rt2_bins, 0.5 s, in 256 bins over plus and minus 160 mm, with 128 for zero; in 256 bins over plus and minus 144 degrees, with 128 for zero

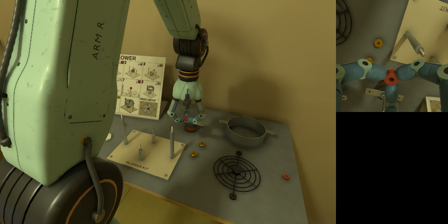R 395 -36 164, -1 0 -100, 23 97 0, 15, tips 0 -16 131, 13 7 132, -13 7 132. Base. Camera -113 -190 526, 78 34 -53, 39 -92 0

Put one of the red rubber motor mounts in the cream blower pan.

0 138 213 128 128 128 128 255 128 128 128 128 128 128 128 128 128 128 128 128
